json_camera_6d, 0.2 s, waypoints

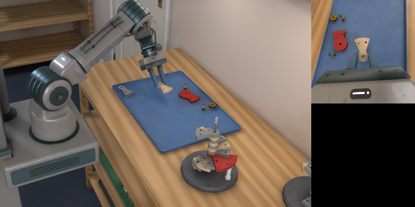R 19 -90 1839, 32 94 9, -79 32 -52, 30. Base. Camera 1024, 3 -83 -56
{"arm": {"position": [0.019, -0.090, 1.839], "rotation": [0.516, -0.096, -0.851, -0.794, 0.320, -0.518], "gripper": 0.030}, "base": [0.000, 0.000, 0.000]}

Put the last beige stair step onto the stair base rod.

{"arm": {"position": [0.045, -0.102, 1.746], "rotation": [0.340, -0.046, -0.939, -0.919, 0.194, -0.343], "gripper": 0.021}, "base": [0.000, 0.000, -0.001]}
